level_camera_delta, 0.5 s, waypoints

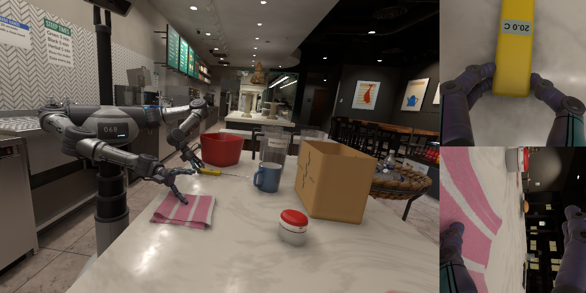R -71 249 535, 86 15 -48, 13 -99 -7, 83, tips 0 -49 96, 8 49 97, -8 49 97. L -57 292 809, 66 74 -9, -14 1 -99, 26, tips 0 18 95, 8 -19 96, -8 -19 96. Camera 1176, 2 22 97, 100 -8 0

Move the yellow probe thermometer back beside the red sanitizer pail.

R483500432499500499500t500496499i500500500m500500500 L499473498500501500485t500480491i500519494m500519494
